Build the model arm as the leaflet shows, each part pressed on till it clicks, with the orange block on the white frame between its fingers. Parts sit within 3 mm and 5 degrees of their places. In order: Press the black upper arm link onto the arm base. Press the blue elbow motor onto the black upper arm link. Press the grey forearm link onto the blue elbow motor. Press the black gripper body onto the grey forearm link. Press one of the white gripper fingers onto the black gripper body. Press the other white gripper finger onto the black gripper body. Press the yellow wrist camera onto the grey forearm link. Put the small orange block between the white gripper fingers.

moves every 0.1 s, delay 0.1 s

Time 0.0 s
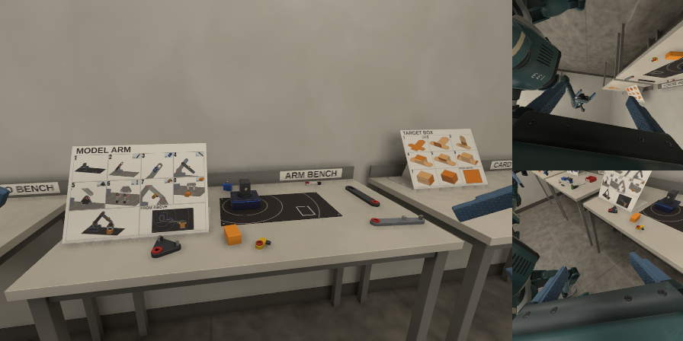C516 R558539308422555531533494594110e629567252 L433528295582554517485491599110e363553240 E500516

hold
R500498500 L500498500
R500494500e500494500 L500494500e500494500
R500488500e500488500 L500488500e500486498
R500482500e500482500 L500482500e500482501
R500477500e500476500 L500476500e501481505
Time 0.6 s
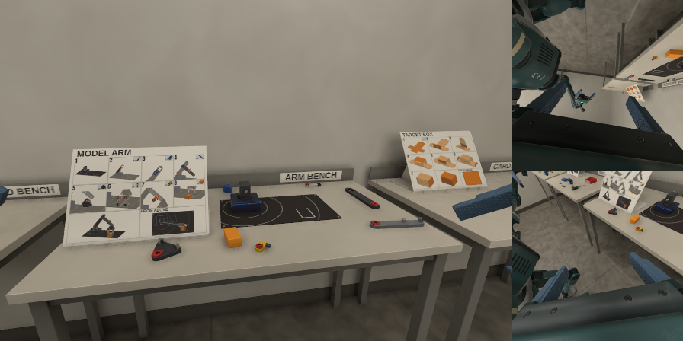C516 R558538308422555531533494594110e629568253 L433527294582554517485491599110e363553240 E500516

R500474500e501473500 L500474501e501478506
R500476500e500476501 L500476501e500478503
R500479500e500480500 L500479500e500478499
R500480500e500480500 L500480500e500479498
R500480500e500479500 L500479500e500479500
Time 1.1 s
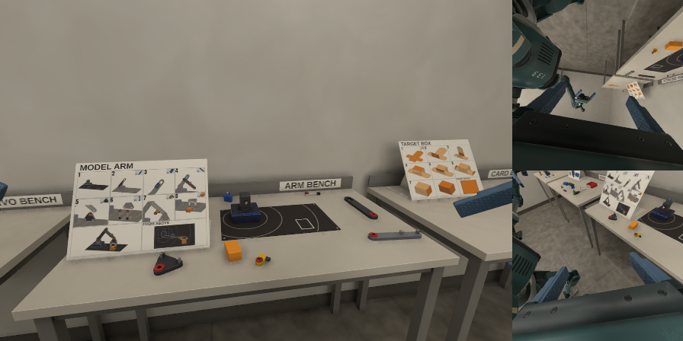C516 R558537308422555530533494594110e629567253 L433526294582554517485492599110e363554242 E500516

R500479500e500479500 L500479500e500480501
R500479500e500479500 L500479500e500479500
R500481500e500481500 L500481500e500479498
R500481500e500482500 L500481500e500481500
R500481500e500481500 L500481500e500481500
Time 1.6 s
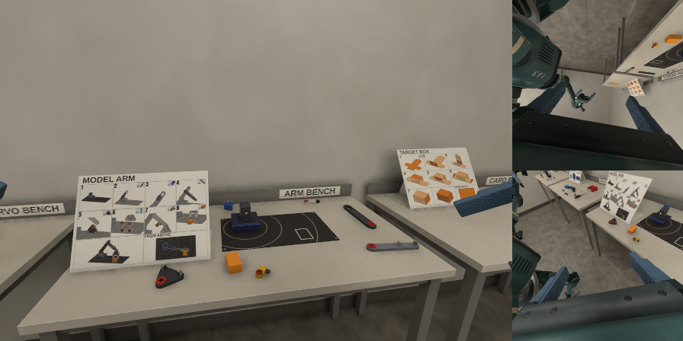C516 R558537308422555530533494594110e629566253 L433526294582554517485492599110e363553241 E500516

R500482501e500482500 L500482501e500481499
R500482500e500482500 L500482500e500481499
R500482500e500482500 L500481500e500482500
R500482500e500482500 L500481500e500482500
R500484500e499484500 L501485500e500483498
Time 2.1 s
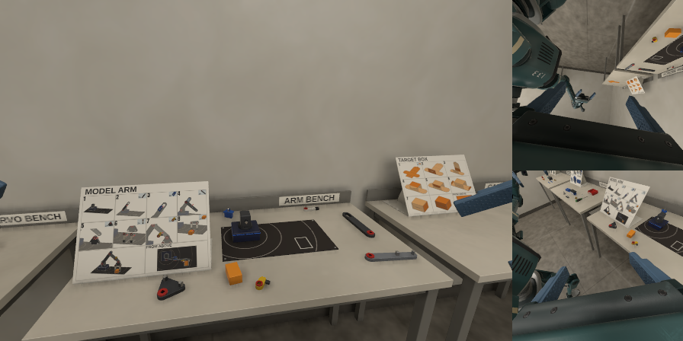C516 R558537308422555530533494594110e629566253 L433526294582554517485491599110e363553242 E500516

R500490500e499490499 L501490500e499484493
R500496500
hold
hold
hold
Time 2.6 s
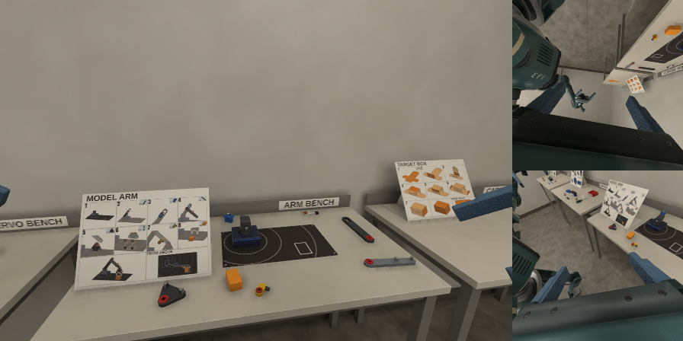C516 R558539308422555530533494594110e629567252 L433527295582554517485491599110e363552240 E500516

hold
R500500500
B505499499
B513498498
B521496496
B529495495
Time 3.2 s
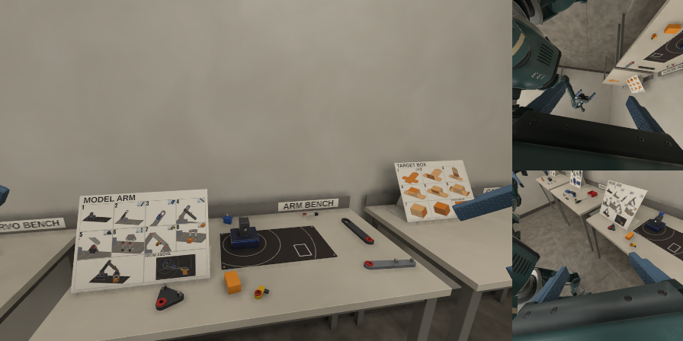C516 R558538308422555531533494594110e629567252 L433527295582554517485491599110e363552239 E500516

B537493494
B544492493
B550491491
B555490490
B559489490
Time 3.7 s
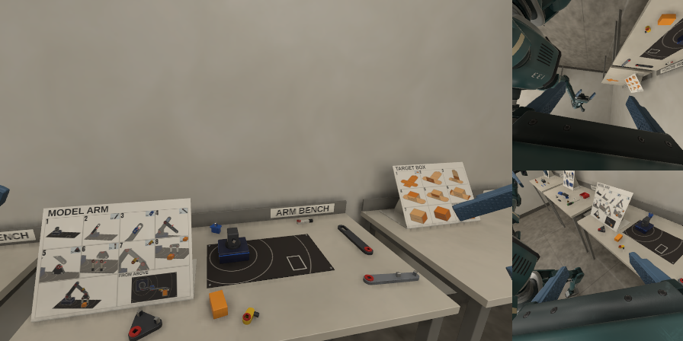C516 R558539308422555531533494594110e628567250 L433527295582554517485491599110e363552236 E500516

B563488489
B567488488
B569487488
B569487488
L500500500 B568487488
